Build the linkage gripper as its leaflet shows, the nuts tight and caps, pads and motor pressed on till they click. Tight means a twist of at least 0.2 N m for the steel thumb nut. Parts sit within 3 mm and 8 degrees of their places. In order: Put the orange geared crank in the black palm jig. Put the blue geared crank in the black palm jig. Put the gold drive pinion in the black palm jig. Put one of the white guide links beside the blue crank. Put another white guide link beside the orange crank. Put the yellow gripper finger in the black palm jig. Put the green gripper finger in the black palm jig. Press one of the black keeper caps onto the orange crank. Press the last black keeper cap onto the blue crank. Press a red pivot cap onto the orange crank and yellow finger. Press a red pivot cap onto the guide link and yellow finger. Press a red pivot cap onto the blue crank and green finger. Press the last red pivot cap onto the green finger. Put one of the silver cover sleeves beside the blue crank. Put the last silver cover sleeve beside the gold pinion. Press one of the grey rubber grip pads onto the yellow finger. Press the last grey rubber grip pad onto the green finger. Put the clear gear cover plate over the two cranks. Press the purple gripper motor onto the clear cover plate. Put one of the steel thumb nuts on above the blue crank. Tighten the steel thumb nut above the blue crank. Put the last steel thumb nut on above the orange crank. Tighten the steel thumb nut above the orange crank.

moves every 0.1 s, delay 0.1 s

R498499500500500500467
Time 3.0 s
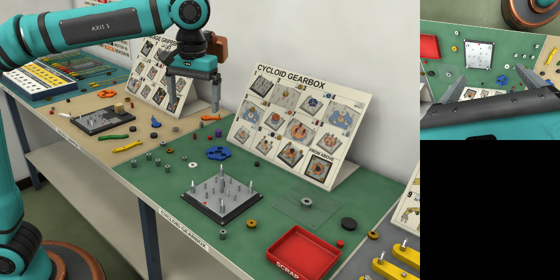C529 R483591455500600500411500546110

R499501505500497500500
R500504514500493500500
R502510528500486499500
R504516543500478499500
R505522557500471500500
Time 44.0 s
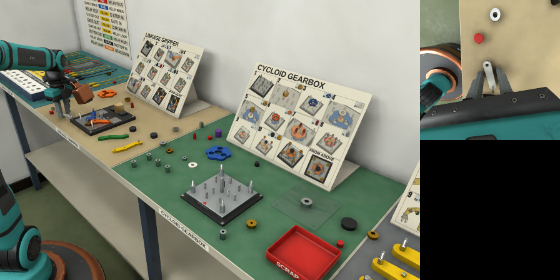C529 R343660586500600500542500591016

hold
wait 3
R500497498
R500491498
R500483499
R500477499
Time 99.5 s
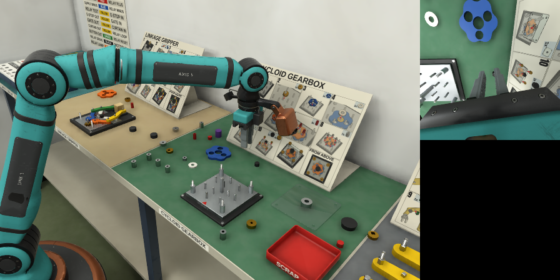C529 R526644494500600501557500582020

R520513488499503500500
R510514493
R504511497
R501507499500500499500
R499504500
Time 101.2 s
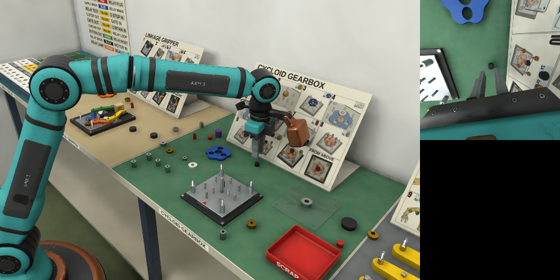C529 R532650491500600500559500581020

R499520502
R499522501
R499519500
R499515500
R499508500
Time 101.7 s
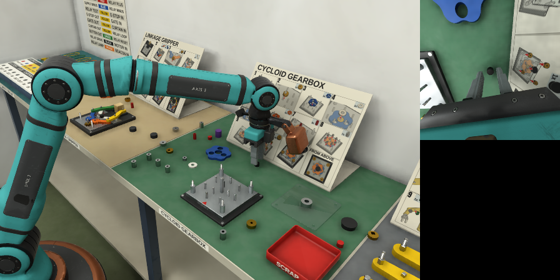C529 R532658492500600500559500581029

R499504500
hold
hold
hold
hold
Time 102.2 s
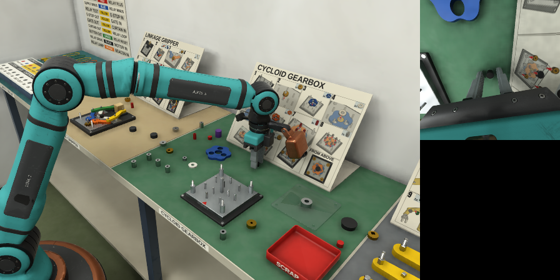C529 R532660492500600500559500581029

R499498500500500500471
hold
hold
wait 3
R499494499
R499487499
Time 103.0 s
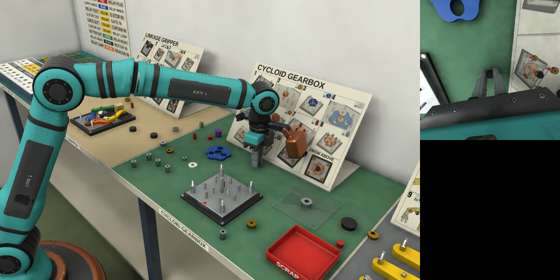C529 R532660492500600500559500581015

R499479499
R498475500
R498477500
R498482500
R499488499
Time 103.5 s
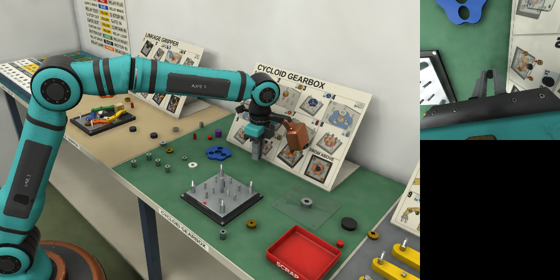C529 R532652492500600500559500581015

hold
hold
R499498500
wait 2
R495490501
R490481504
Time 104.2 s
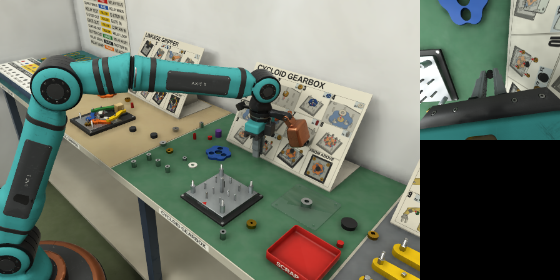C529 R532650492500600500559500581015

R474474513
R458475522
R441482531
R431489537
R425495540
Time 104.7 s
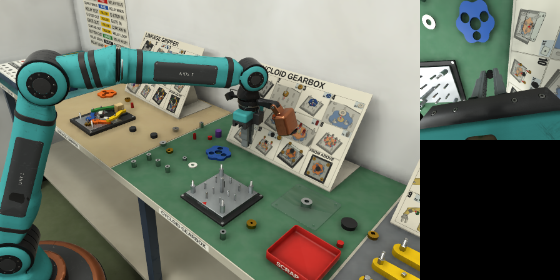C529 R518643500500600500559500581015

R423497541
R422498541
R423498541
R422498541
R423499540
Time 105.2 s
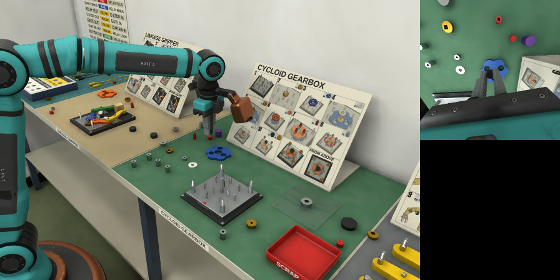C529 R487642517500600499559500580015

R423499541
R423499541
R423499542
R422498541
R422498541
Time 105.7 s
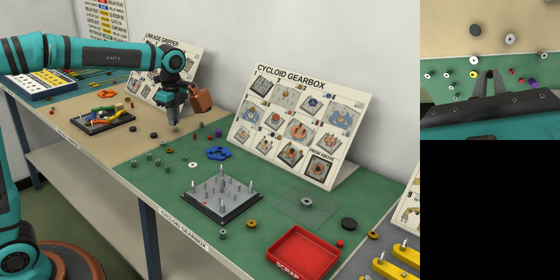C529 R456642534501600499559500580015

R422498541
R423499541
R423499542
R423499542
R423499541
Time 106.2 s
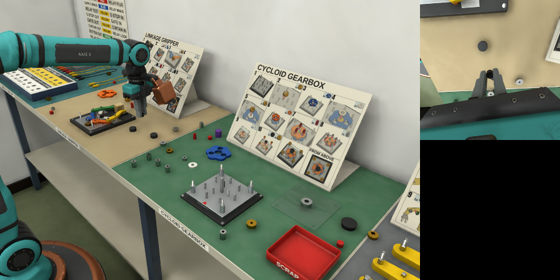C529 R425642552501600499559500580015

R426499539
R430498537
R437499534
R443501531
R452504527
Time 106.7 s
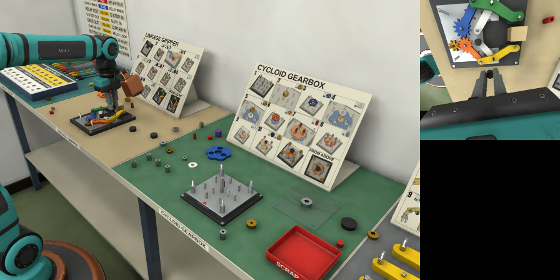C529 R396642568501600499559500580015

R459508522
R470512516
R480515511
R490514506
R496511502
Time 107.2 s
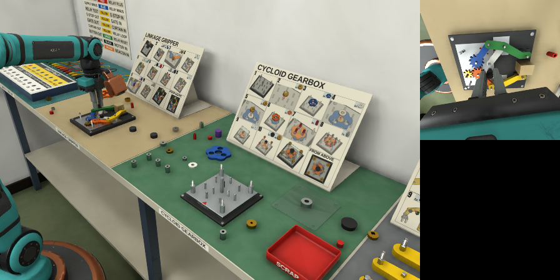C529 R382647576500600500559500581015

R499508500
R500505499
R500503499
R500502499
hold
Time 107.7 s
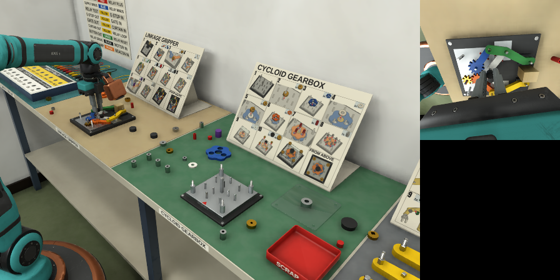C529 R381650576500600500559500581015

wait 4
R500499499
hold
R501499499
hold
R500499499
hold
hold
R500500499
R500502499
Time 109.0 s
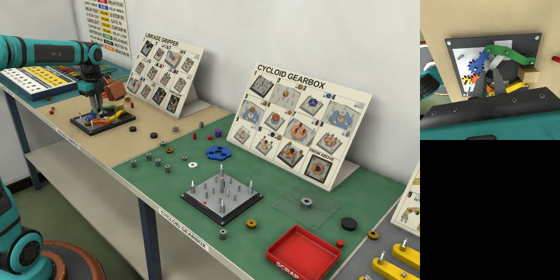C529 R382650576500600500559500581015

R500505499
R500506499
R500506499
R500506499
R499506499
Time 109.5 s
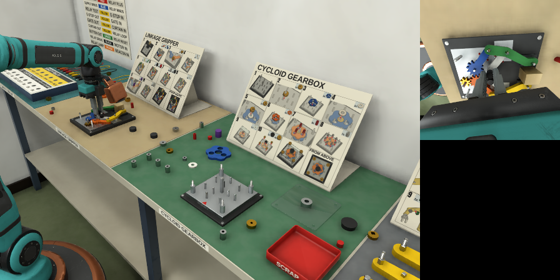C529 R382653576500600500559500581015

R499506499
R500505499
R500504499
R500505499
hold
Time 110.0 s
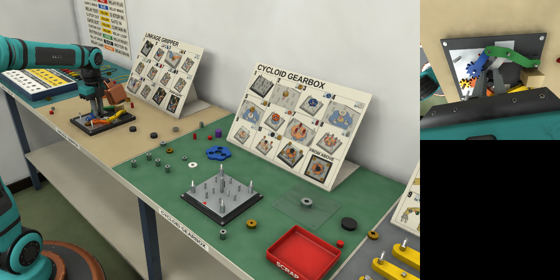C529 R382654576500600500559500581015

R500503499
R500500499
R500499499
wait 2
R500499499500500500514
R500499499500500500505
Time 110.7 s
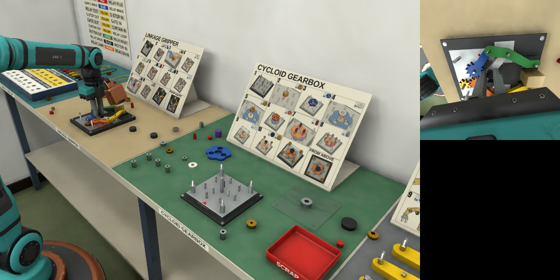C529 R382654576500600500559500581015

hold
hold
R500498499
R500495499
R500490499
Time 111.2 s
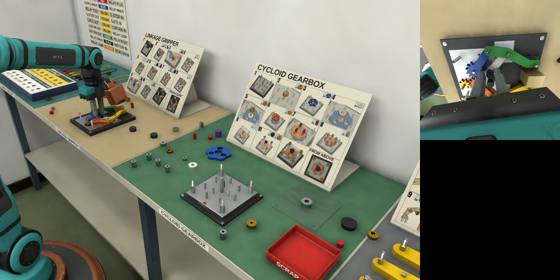C529 R382654576500600500559500581020

R500484499
R501479499500499500500
R510476495500495500500
R523475491500490500500
R543479484500483500500
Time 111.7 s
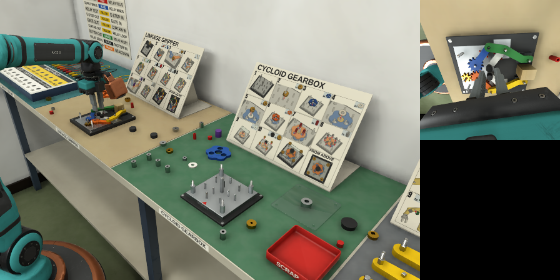C529 R384646575500600500556500583020

R559485478500477500500
R572492474500472500500
R577497472500469499500
R580499471500468499500
R580499471500468499500
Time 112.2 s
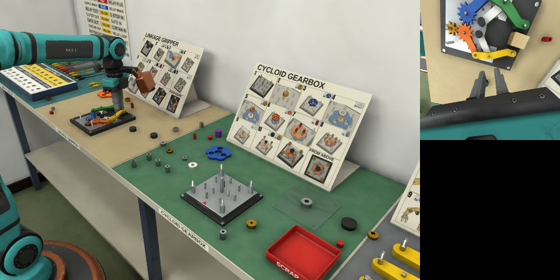C529 R412643565499600500520500598020

R580499470500468499500
R580499471500468499500
R580500471500468499500
R580499471500468499500
R580500471500469499500
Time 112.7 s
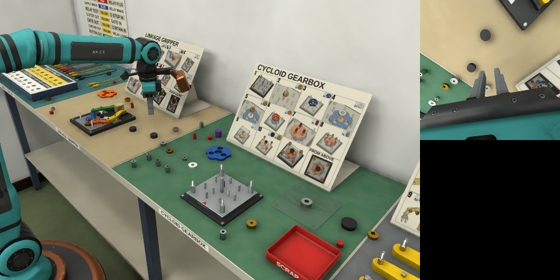C529 R445643553499600500475500597020

R580499471500469499500
R577499472500470499500
R572499474500471499500
R565500476500474499500
R558501479500476499500
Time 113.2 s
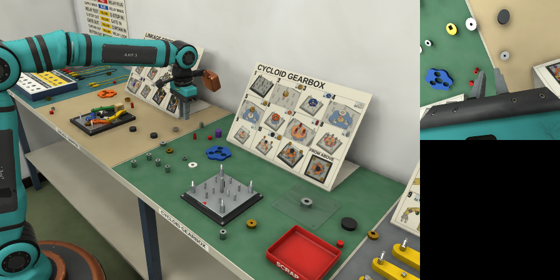C529 R476643542499600500437499578020

R550503482500480499500
R542506485500483499500
R531510488500487499500
R520513492500491499500
R510513495
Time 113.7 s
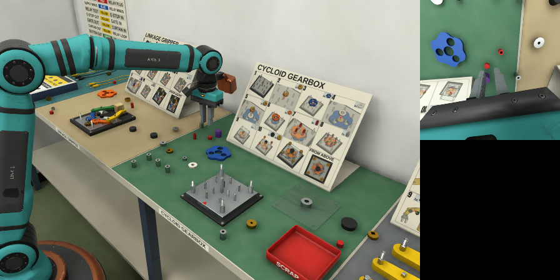C529 R493646536500600500420499560020

R504511498
R501507499
R499504500
hold
R498500500
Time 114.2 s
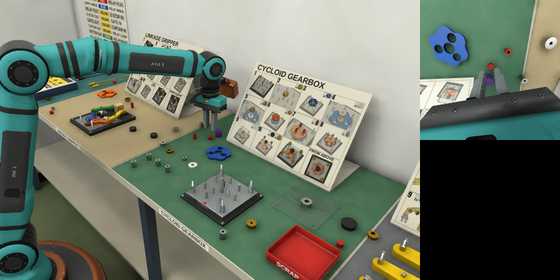C529 R494650535500600500419500559020

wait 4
R498498500
hold
hold
hold
R499506501500500500509
R499513501
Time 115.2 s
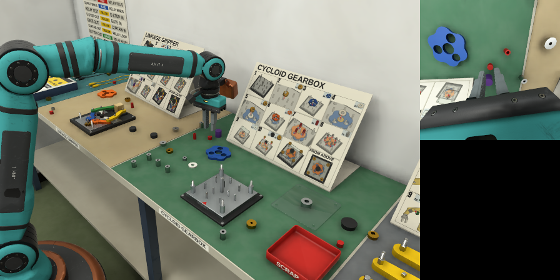C529 R494650535500600500420500559020

R499520501
R498522501
R498519500
R498515500
R499509499
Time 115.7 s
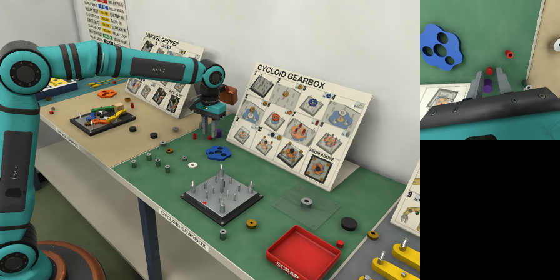C529 R494658536500600500420500559029

hold
R499500500
R499499500
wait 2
R499498500500500500471
hold
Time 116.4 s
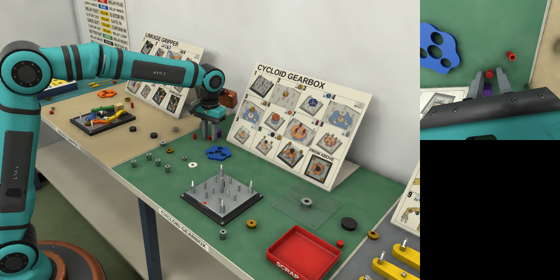C529 R494660536500600500420500559029

hold
hold
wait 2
R499497499
R499491499
R499483499
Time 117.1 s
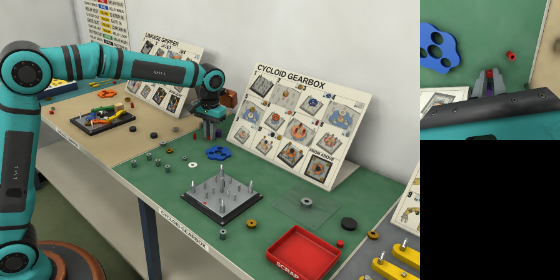C529 R494659536500600500420500559015

R498477500
R498476500
R498480500
R499485499
R499491499
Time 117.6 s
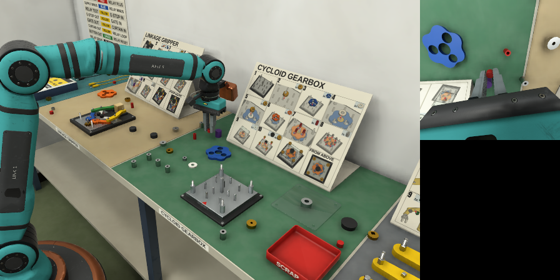C529 R494651536500600500420500559015

hold
hold
hold
R495489501
R488481502
R471474507
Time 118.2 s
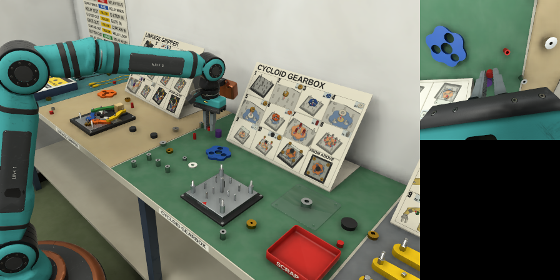C529 R493649536500600500420500559015

R453475512
R435482517
R423490520
R417495521
R415497521
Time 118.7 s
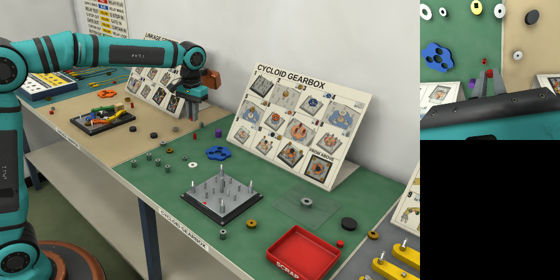C529 R471642542500600500419500559015

R414498521
R414499521
R414499522
R414499522
R417499521
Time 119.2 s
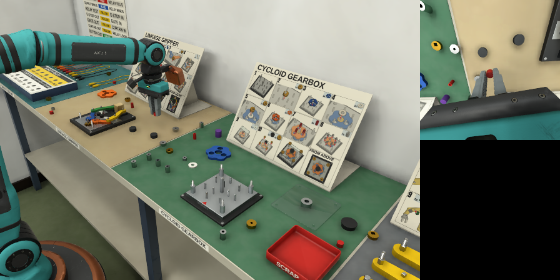C529 R437642552501600500419501559015

R422499519
R429500518
R436500516
R445501514
R453503511
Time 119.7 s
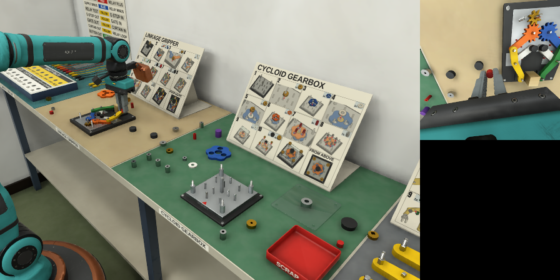C529 R407642560501600500419501559015

R464506509
R474510506
R485511503
R493509501
R498506500
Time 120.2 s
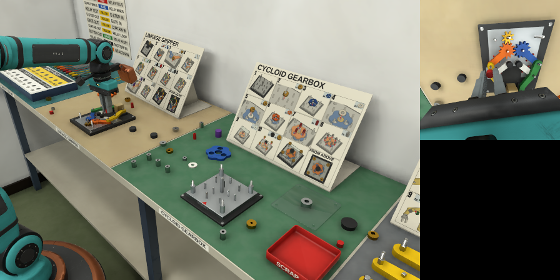C529 R394646563500600500420500559015

R500505500
hold
R500502499
R499501499
R499500499
